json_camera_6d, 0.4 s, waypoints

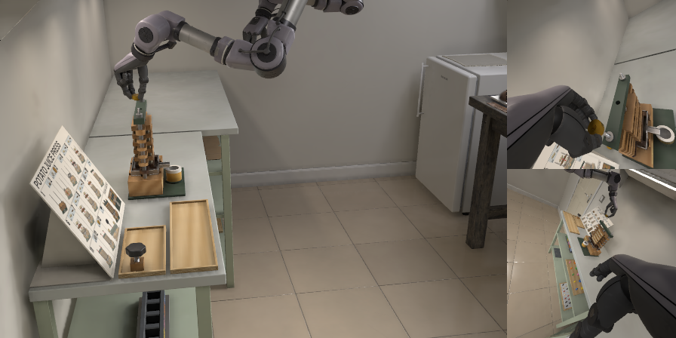R 16 -458 2278, 1 93 37, -60 31 -74, 96, tips 15 -10 124, 26 103 125, 5 104 125, -11 40 66, -27 37 59. L -345 -219 1699, 1 93 38, 80 22 -56, 19, tips 15 -30 124, 22 -66 125, 5 -62 124, -12 -43 56, -28 -40 51. Base. Camera 757, -2 -93 -37
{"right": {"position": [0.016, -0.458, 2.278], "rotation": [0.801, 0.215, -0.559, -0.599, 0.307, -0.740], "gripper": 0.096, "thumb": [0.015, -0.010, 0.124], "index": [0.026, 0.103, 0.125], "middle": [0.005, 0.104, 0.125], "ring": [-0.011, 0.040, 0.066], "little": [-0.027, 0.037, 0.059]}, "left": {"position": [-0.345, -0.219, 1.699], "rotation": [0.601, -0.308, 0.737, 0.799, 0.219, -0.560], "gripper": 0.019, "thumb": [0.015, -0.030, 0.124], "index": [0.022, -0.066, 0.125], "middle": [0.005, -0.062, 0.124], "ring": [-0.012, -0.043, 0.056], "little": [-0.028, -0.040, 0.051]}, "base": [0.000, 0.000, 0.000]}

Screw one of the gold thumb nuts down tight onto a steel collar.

{"right": {"position": [0.016, -0.458, 2.278], "rotation": [0.801, 0.215, -0.559, -0.599, 0.308, -0.740], "gripper": 0.096, "thumb": [0.015, -0.010, 0.124], "index": [0.026, 0.103, 0.125], "middle": [0.005, 0.104, 0.125], "ring": [-0.011, 0.040, 0.066], "little": [-0.027, 0.038, 0.059]}, "left": {"position": [-0.343, -0.199, 1.708], "rotation": [0.602, -0.317, 0.733, 0.798, 0.219, -0.561], "gripper": 0.004, "thumb": [0.019, -0.053, 0.116], "index": [0.021, -0.050, 0.120], "middle": [0.005, -0.054, 0.121], "ring": [-0.012, -0.043, 0.056], "little": [-0.027, -0.040, 0.051]}, "base": [0.000, 0.000, 0.000]}
